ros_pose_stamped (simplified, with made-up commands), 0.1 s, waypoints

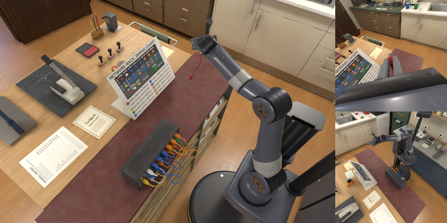R -277 -552 1295, -71 -47 -53, -62 77 14, 13. Base. Camera 574 -153 2005, -47 -33 -82, -58 82 0
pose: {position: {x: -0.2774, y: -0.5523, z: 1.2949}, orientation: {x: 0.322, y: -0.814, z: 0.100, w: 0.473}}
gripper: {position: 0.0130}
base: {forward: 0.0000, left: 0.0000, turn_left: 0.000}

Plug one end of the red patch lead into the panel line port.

pose: {position: {x: -0.2317, y: -0.5418, z: 1.3295}, orientation: {x: 0.315, y: -0.821, z: 0.097, w: 0.466}}
gripper: {position: 0.0005}
base: {forward: 0.0000, left: -0.0003, turn_left: -0.001}
